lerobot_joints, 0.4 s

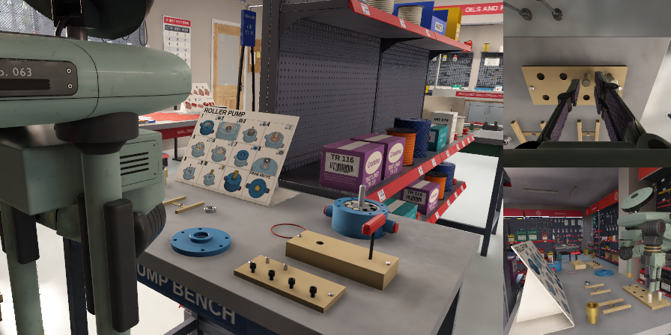R joints -120 103 75 103 -107 -101 14, 416 435 57, 1 0 -100, 1 100 0, 24. Torso joints 593. Base. Camera -161 -561 399, 78 58 -24, 61 -79 3
{"j1.pos": -120.1, "j2.pos": 103.4, "j3.pos": 75.0, "j4.pos": 102.8, "j5.pos": -106.9, "j6.pos": -100.8, "j7.pos": 14.1, "grip.pos": 20, "t1.pos": 592.6, "forward.pos": 0.0, "left.pos": 0.0, "turn_left.pos": 0.0}

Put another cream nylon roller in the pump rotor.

{"j1.pos": -120.0, "j2.pos": 101.6, "j3.pos": 74.8, "j4.pos": 103.7, "j5.pos": -105.2, "j6.pos": -101.4, "j7.pos": 13.5, "grip.pos": 20, "t1.pos": 594.9, "forward.pos": 0.0, "left.pos": 0.0, "turn_left.pos": 0.0}
